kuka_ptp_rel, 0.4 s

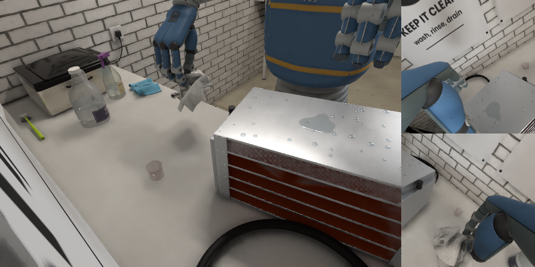R joints 143 -1 7 123 1 17 -6, 636 -185 229, 1 0 -100, 98 18 1, 1, tips 29 64 195, 38 97 200, 7 85 198, -22 88 194. L joints 170 6 -5 125 -4 -8 -4, 598 324 425, 0 0 -100, -100 0 0, 154, tips 26 17 196, 37 -167 198, 7 -168 200, -22 -169 194. Torso joints 330. Camera 1143 449 595, -52 -60 -61, -70 71 -11

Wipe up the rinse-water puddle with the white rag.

R: PTP_REL {A1 8.81, A2 1.08, A3 3.03, A4 -1.27, A5 -1.55, A6 -10.57, A7 -1.21}
R: GRIP(0.0)
R: SET_thumb({thumb_x 0.0, thumb_y 2.2, thumb_z -0.6})
R: SET_index({index_x 0.0, index_y -1.2, index_z -0.7})
R: SET_middle({middle_x -0.1, middle_y -1.4, middle_z -0.7})
R: SET_ring({ring_x 0.0, ring_y -2.7, ring_z 0.1})
L: PTP_REL {A1 -0.07, A2 0.00, A3 0.01, A4 -0.07, A5 0.00, A6 -0.02, A7 0.01}
